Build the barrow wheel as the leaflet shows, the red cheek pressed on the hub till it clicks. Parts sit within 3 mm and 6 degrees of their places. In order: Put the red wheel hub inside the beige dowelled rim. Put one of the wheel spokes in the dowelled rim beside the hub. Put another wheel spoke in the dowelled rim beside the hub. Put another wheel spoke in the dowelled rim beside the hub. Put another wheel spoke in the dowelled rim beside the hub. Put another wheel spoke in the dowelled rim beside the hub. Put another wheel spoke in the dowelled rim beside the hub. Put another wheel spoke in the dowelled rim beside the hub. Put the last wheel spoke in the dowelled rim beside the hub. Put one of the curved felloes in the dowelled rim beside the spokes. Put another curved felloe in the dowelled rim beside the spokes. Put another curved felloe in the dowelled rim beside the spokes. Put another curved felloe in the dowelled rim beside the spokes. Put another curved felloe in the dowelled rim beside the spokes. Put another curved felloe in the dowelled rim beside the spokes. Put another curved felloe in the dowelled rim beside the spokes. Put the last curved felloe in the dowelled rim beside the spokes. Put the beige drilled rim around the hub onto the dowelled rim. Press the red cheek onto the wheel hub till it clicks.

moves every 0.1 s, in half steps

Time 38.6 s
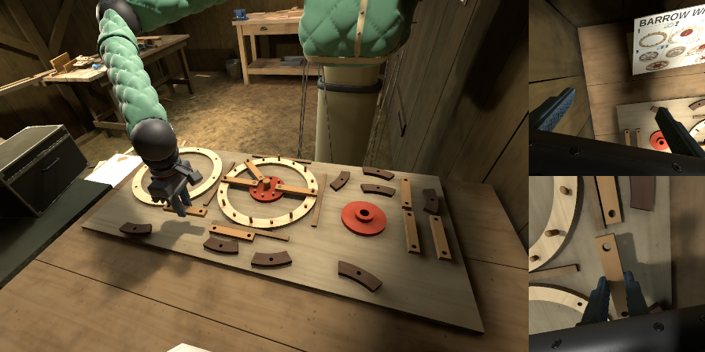C540 R439618361500600500476500403021e392519472 L568529259494598481421507561110e539438389

R579484538501452502500
R595492544500442500500
R597498548502440499500
R596498549502440499500
R578504541500452500500e512504475
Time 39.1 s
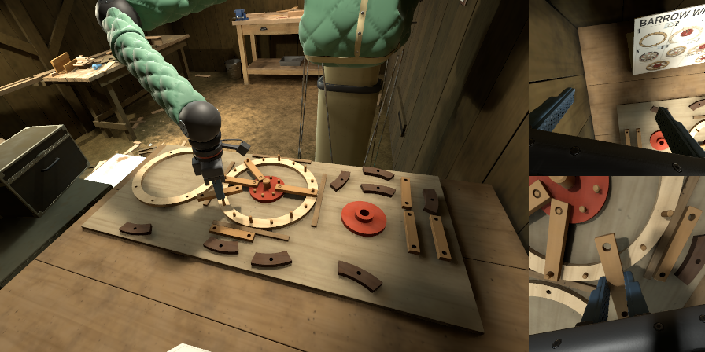C540 R462616373500600500527500404021e393519470 L568529259494598481421507561110e539439389

R560508532500464500500
R538512520502478499500
R521512510502488499500
R507506503500496500500
R503500501
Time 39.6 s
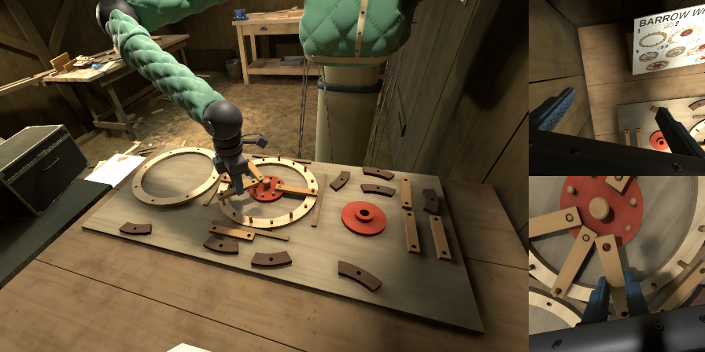C540 R471620377500600500545500411021e394520467 L567529259494598481421507561110e539438389

hold
hold
R504498502
R504502502
R503506501
R503506501
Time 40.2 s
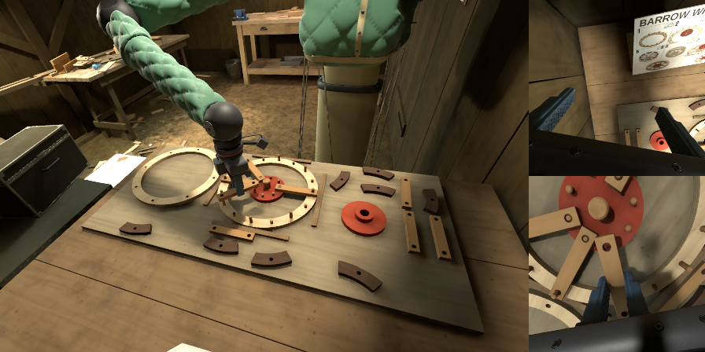C540 R471621377500600500545500411021e394521467 L568529259494598481421507561110e539438389

R503506501
R503508501
R503508501
R504506502
R504506502
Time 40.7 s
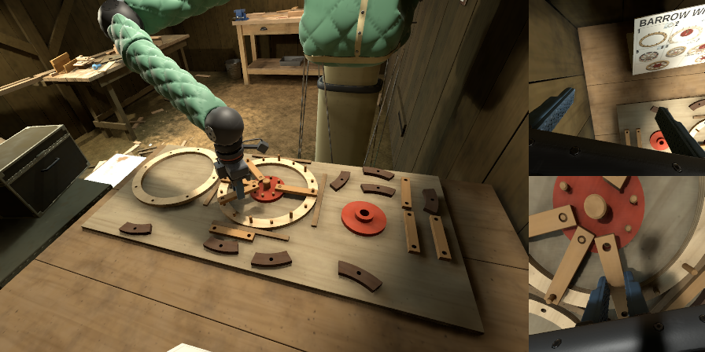C540 R471623377500600500545500411021e395522467 L568529259494598481421507561110e539438389

R501508502
R501508502
R504508502
R504508502
R501506502
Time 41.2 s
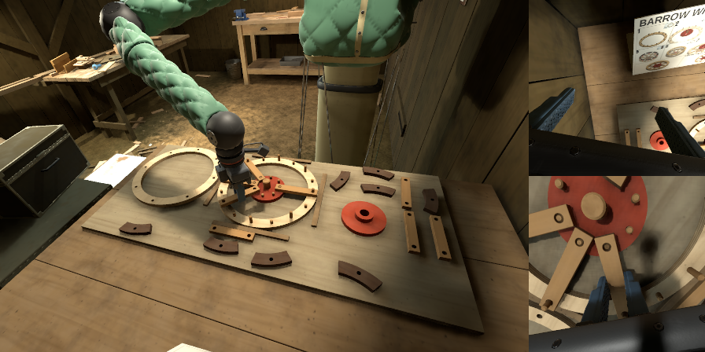C540 R471626377500600500545500411021e395524466 L568529259494598481421507561110e539438389

R501504502
hold
hold
R503498501500498500515
R503498501500498500510
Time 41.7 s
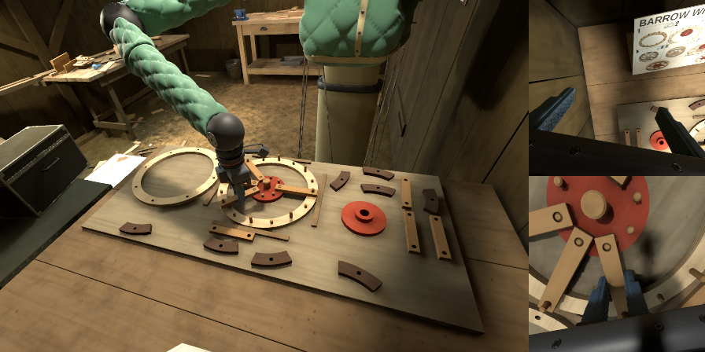C540 R471627377500600500546500411021e395524466 L568529259494598481421507561110e539438389

hold
R503498501
hold
hold
R504490502
R503478501
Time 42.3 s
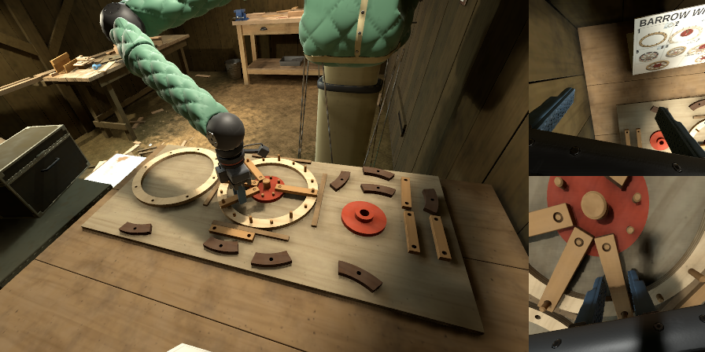C540 R471626377500600500546500411031e395524466 L568529259494598481421507561110e539438389

R500462493498508501500
R500448478500520500500
R498452458500534500500
R496470433500552500500e524502453
R492490421500562500500e531510443
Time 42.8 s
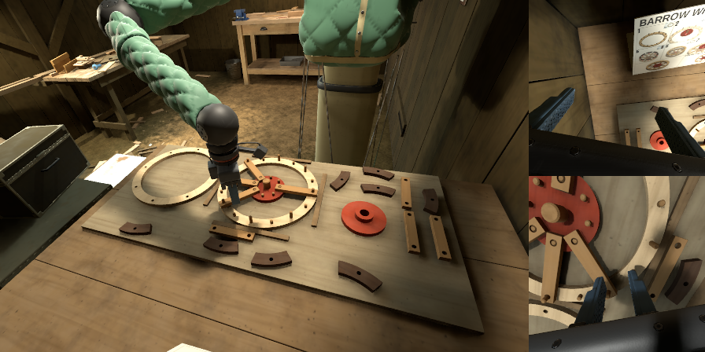C540 R470617366500600500516500401031e396521462 L568529259494598481421507561110e539439389

R494496415500566500500
R494502422500562500500
R495508438498550501500
R498514461498534501500
R501516480498518501500
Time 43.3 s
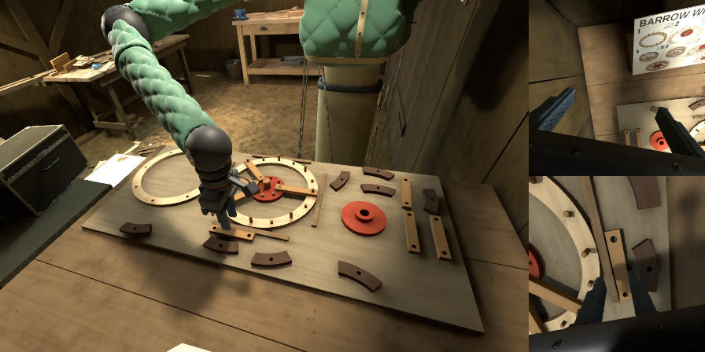C540 R468620349500600500470500404031e403525452 L567529259494598481421507561110e539438389

R500512493
R502504499
R503498501500500500500
hold
hold
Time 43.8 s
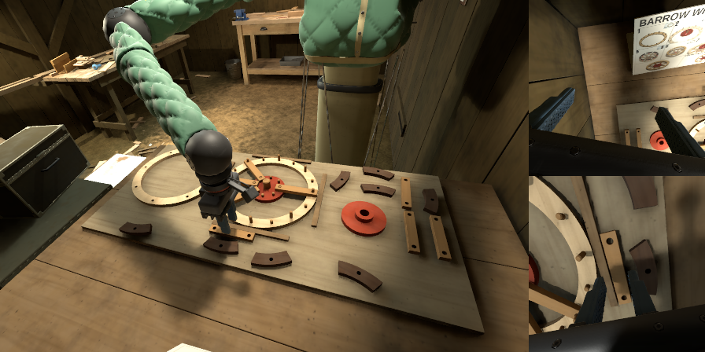C540 R468621348500600500469500405031e404526451 L568529259494598481421507561110e539438389

R503508501
R503520501
R504528502
R504526502
R502516503
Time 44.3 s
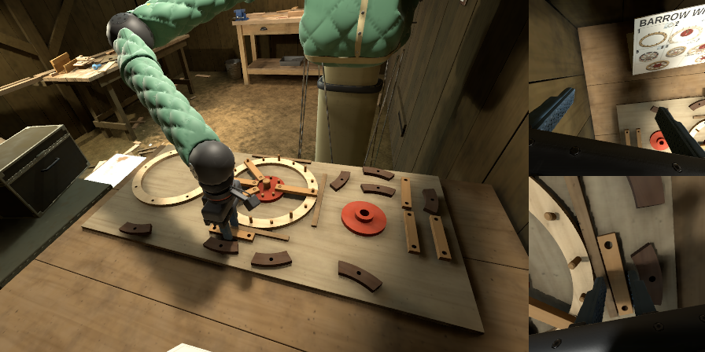C540 R468627348500600500469500405031e405529450 L568529259494598481421507561110e539438389

R501506502
hold
R503496501500500500469
hold
hold
hold
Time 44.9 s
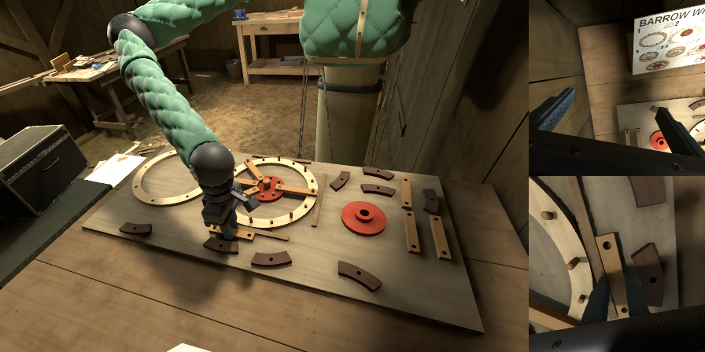C540 R468628348501600500469500405021e405530450 L568529259494598481421507561110e539438389

R504496502
R504486502
R504472502499502503500
R511450505499506503500
R521436513500512500500
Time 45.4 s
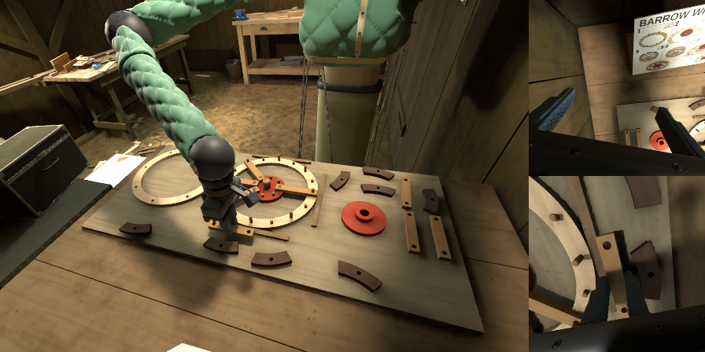C540 R469623349499600500468500405021e405527451 L567529259494598481421507561110e539438389

R536444521500522500500
R552464530500534500500e507496488
R573484540502546499500
R587494550502556499500
R591498552500558500500
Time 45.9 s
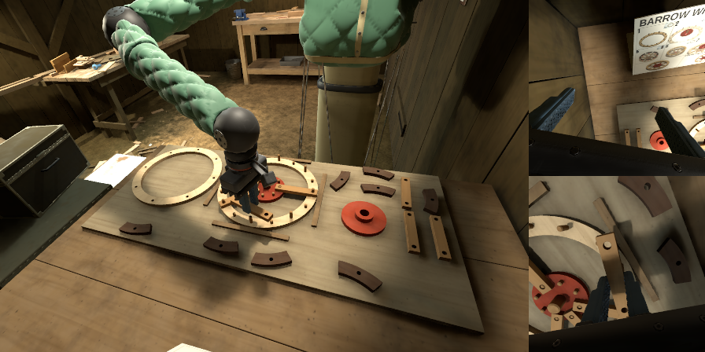C540 R484615358500600500436500423021e405526450 L568529259494598481421507561110e539438389

R588498549500558500500
R571504541500548500500
R556510532500538500500
R535512520500522500500
R517512510500510500500
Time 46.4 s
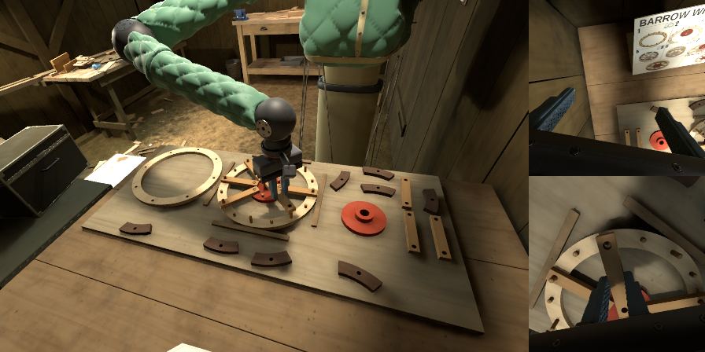C540 R500617367500600500412500453021e408533448 L568529259494598481421507561110e539438389

R508506504
hold
hold
hold
R503498501
R503502501
